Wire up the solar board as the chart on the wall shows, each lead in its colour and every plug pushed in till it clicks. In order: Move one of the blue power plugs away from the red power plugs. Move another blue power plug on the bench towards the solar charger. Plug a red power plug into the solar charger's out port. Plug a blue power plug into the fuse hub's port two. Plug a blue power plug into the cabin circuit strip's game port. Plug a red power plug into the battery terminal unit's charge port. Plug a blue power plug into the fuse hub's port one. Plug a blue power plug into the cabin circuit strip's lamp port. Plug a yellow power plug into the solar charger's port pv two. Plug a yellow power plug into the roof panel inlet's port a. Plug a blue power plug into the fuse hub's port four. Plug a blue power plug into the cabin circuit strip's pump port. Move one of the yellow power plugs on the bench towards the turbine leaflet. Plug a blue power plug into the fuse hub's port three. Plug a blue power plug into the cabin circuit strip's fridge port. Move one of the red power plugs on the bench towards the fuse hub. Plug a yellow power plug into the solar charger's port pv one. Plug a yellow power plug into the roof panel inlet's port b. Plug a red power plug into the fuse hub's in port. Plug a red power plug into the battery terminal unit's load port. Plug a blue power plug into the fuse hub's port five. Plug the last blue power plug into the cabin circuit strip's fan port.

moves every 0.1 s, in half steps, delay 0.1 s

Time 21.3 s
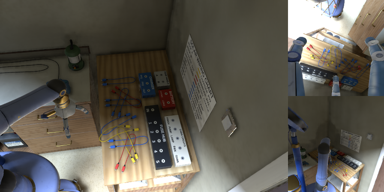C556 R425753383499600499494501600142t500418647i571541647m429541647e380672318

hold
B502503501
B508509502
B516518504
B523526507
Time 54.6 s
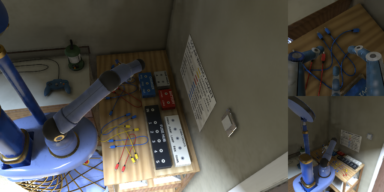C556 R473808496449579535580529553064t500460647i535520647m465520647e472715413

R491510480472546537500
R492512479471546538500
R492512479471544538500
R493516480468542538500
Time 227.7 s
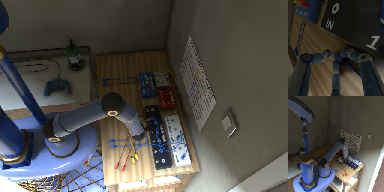C556 R506827427501569572500572431025t500479647i518510646m483510646e479707378

R500506500
hold
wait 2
R499504498t500506499i496498500m504497500
R499508498i491495500m508495500
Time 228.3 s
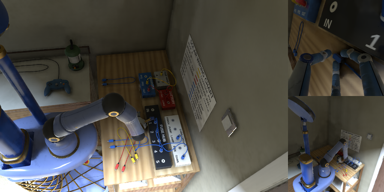C556 R506828427501569572500572431025t500479647i518510646m483510646e480708378

R500506500t500505500m504498500
Rt500504500i498500500m502500500
Rt500504501i501503500m500502500
R498500501t500501499i495499498m504500498
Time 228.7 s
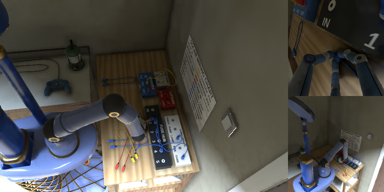C556 R506829427501569572500572431013t500486646i513506647m486506647e480708378

R498492501t500505497i488495495m512496495
R500482500t500510494i481491490m518492490
R500470500t500513492i477489486m523489486
R500462500i477490485m523490485
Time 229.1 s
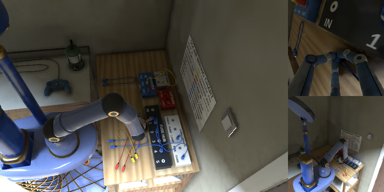C556 R506827427501569572500572431008t500491644i512504646m487504646e479707378

R500458500t500508495m523491485
R500462500m524492485
R500476500i476491485
Rm525492484
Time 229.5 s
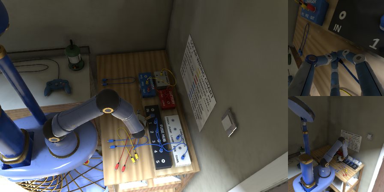C556 R506819427501569572500572431005t500493642i511503646m487503646e474700378

hold
hold
R502478499499498496500
R504454499496494491500
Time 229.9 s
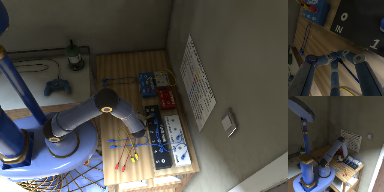C556 R506817427501569572500572431005t500493642i511503646m487503646e473700378

R509432499487488478500
R517418496480482465500
R526418492474476457500t500507497i475492484m526493484
R536428489470474455500
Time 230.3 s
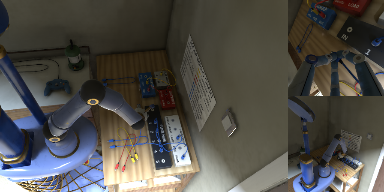C556 R509802426508576565522562425005t500493642i511503646m487503646e461688379

R548446485468472454500t500506497
R559462483466470455500i476493485m525494485
R563476482464470457500t500505497
R562484480461470459500t500504498i477493486m525495486
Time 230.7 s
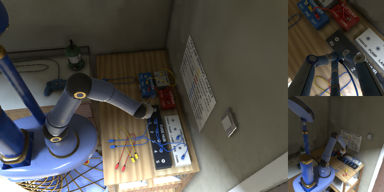C556 R522791421525585546559525423005t500494643i511504646m487504646e449681382

R564492479459470460500i477494486
R564498479459470463500
R564502479457470464500t500503498m524495486
R565504481456470465500m524496486
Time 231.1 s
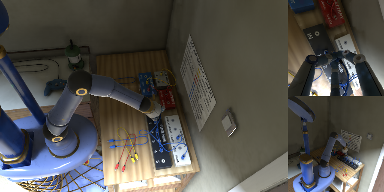C556 R537790416541587528577483438005t500494643i511504646m487504646e451683387

R569508480454470469500t500503499
R573518478452472470500m525496486
R568538479452472473500t500508496i479491487m522491487
R559558480454474476500
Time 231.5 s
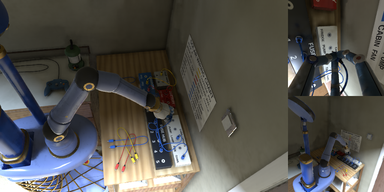C556 R551792412554583511580453464005t500494643i511504646m487504646e454687394

R540570487467484484500i480491488m521492488
R519572492481492491500t500507496
R505562497t500506496
R499548498t500506497i481492489m520493489
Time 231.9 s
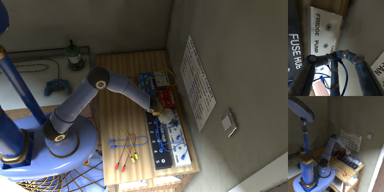C556 R559808409562579501578439485005t500494643i511503646m487503646e465699404

R499526498499500498500
hold
Rt500506497
R499502498i482493490m519494490
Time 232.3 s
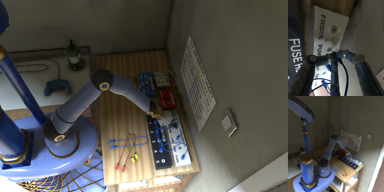C556 R559811409562578501577438485005t500494643i511503646m487503646e466701404

Rt500505497
R500504497496500505500i483493490
R500506497493500507500m518494491
R500508500496500505500i483494491
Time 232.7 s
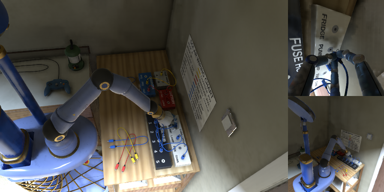C556 R559812408560580499579441487005t500494643i511503646m487503646e466702406

R500508500
R500508497t500504498
R500508500
R498508501
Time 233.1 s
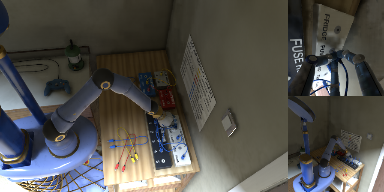C556 R559814408559580498580441487005t500494643i511503646m487503647e467703407

R498510501i484494491m517495491
R500508500
R500500500i484494492
R500498500
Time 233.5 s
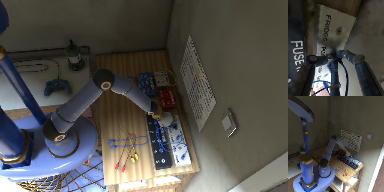C556 R559815408560580498579441487005t500494643i511503646m487503647e467704407

hold
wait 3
Ri485494492m516496492
R500502500t500503499
R500506500i485495492
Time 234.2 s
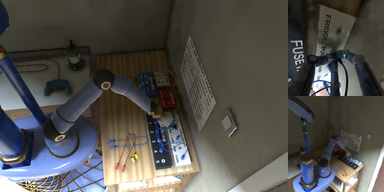C556 R559814408559580498580441487005t500493643i511503647m487503647e467704407

R500508500
R500510500
R500512500t500502499i486495493m515496493
R500514500
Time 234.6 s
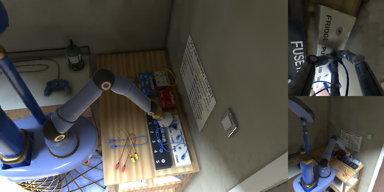C556 R559815408560580498579441487005t500494643i511504647m487503647e467704407

R500516500i487495493m514496493
R500516500t500501500
hold
hold
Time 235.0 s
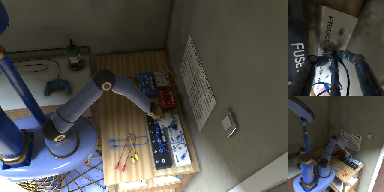C556 R559816408560580498579441487005t500495643i512504647m487504647e468705407

R500500500500500500500
hold
Ri486495493
hold
R500500500
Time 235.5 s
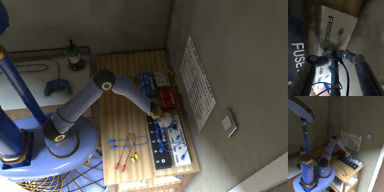C556 R559816408560580498579440487005t500494643i512503647m487504647e468705407

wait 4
R500506500500502500500t500498500i489497495m511497495
R500506500500502503500t500485503i503505499m498505499
R497486500t500471504i518514500m483513500
R495460496501500504500t500470502i521515500m479515500
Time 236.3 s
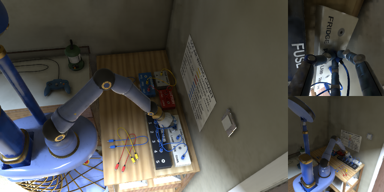C556 R558816408559581498580441486014t500485645i513506646m485506646e468705408

R487436492504504519500i520513500m480513500
R480424489509514537500t500490500i511506500m487508500
R477428489515528546500t500497500m492505499
R477436489518542543500
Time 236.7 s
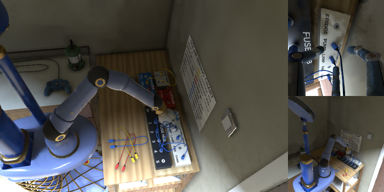C556 R554801407539592499589462474066t500459647i535520647m463521646e462698406

R477446489516550540500
R475452489514554537500
R470460482514558530500m502499501
R468466479511562522500m504498501e496504512
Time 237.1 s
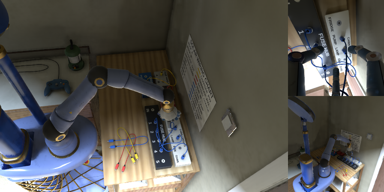C556 R549792404516599499580486442068t500459647i535520647m461523646e463699406

R464470477508566511500e483496517
R464476477505566504500e472484512
R463482472502566499500m501499500
R463486472500566497500
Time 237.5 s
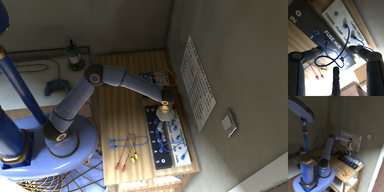C556 R541786399510600499543495410065t500459647i535520647m465521647e459697408

R463488475498566497500
R463492472498566497500
R466494473498566494500
R467496474497566492500
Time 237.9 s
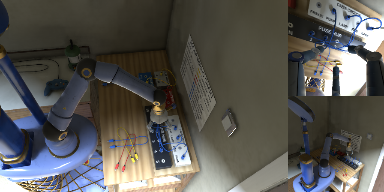C556 R533784393511599494494494400065t500459647i535520647m465521647e452693411

R465496475497564492500
R467498474496564491500
R467500474495566489500e472514540
R467502474496564488500e471518542
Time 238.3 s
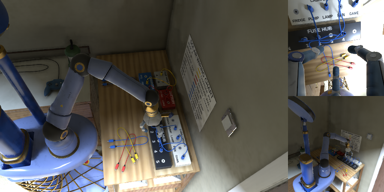C556 R525783387514598486446495416065t500459647i535520647m465521647e445693416

R467504474497564485500
R467506474496564483500
R468510476496562483500
R468512476497562482500
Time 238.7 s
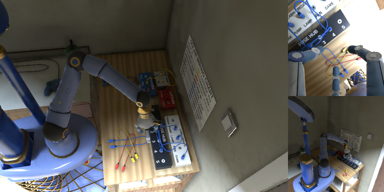C556 R517784380516596475410504456065t500459647i535520647m465521647e437698427

R467514474498562480500
R468518476497562478500
R471526479495562476500
R473532480497560475500
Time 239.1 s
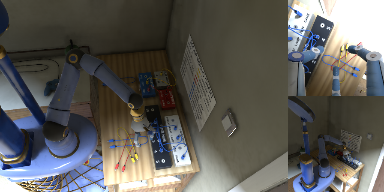C556 R511788375518592466402520502065t500459647i535520647m465520647e433707437

R477536482499560474500
R480540485498560472500e492560540
R483548490498558470500e492564537
R487552492499556467500
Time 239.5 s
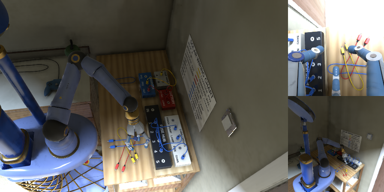C556 R506797371520587456419540543065t500459647i535520647m465520647e431720446

R491558494499556467500
R492562496500556466500
R492566496500552466500
R492566496501544470500
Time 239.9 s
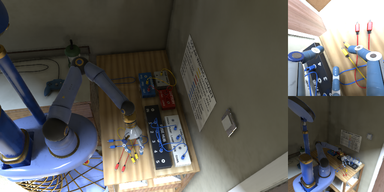C556 R504810370522581446457557569065t500459647i535520647m465520647e430740453

R496558498501528480500
R497544500501512492500
R497522500
hold
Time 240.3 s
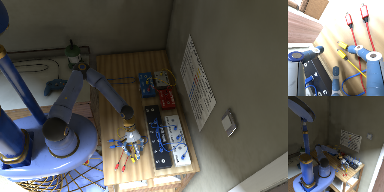C556 R504820369522580443472561574065t500459647i535520647m465520647e429748454

hold
hold
R500502500t500506500i495497500m505497500
Rt500511500i490495500m510494500
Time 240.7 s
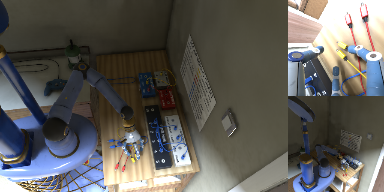C556 R504820369522580444471560575065t500460647i535520647m465520647e430748454

R500506500t500512500i489494500m511494500
R500508500t500512500i489494500m511494500
R500512500t500506500i495497500m505497500
R500516500t500506498i492495497m508495497
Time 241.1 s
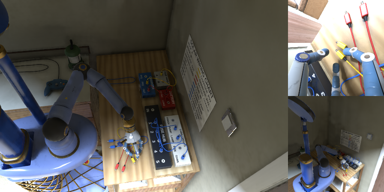C556 R504822369522580444471560574035t500475647i522513647m478513647e430749454

R500518500499498498500t500502500i498499500m502499500
R500520500t500502499i497498499m503498499
R500518500500500500500t500509497i489494495m511494495
R500512500t500500501i500500501m500500501
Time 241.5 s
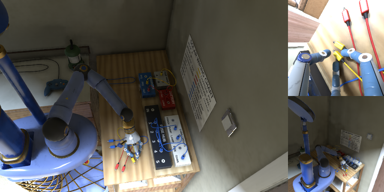C556 R504826369523579443471561574027t500478646i519511646m481511646e430750454

R500506500t500505499i493496498m506496498
Rt500509496i488493494m512493494
Rt500512495i485492492m515491492
Rt500494503i506505503m495504503
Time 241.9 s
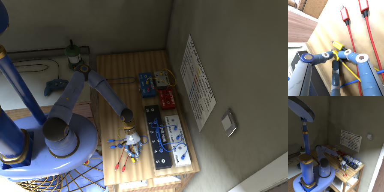C556 R504827369522579443471561574008t500490642i512504643m488504643e431751454

Rt500490505i508508505m493508505
Ri508509505m492509505
R499502498t500503501i502502501m498503501
R499506498m501499499
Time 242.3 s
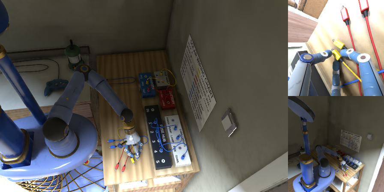C556 R504827369522579443471561574026t500480646i518511647m481511648e431751454

R500508500t500505500i499499499
Rt500505500
Rt500502499i497499499m503499499
Rt500507496i489495495m511495495
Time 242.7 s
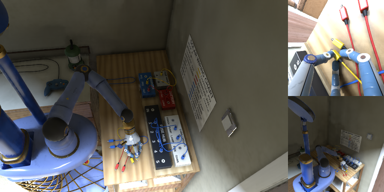C556 R504828369522579443471561574018t500487647i517509646m483509646e431752454

R500498500t500504497i491496497m508497497
R500488500t500503499i495498499
R500476500i495499498m505498498e494492502
R500466500t500502499i494498497m506497497e491490501
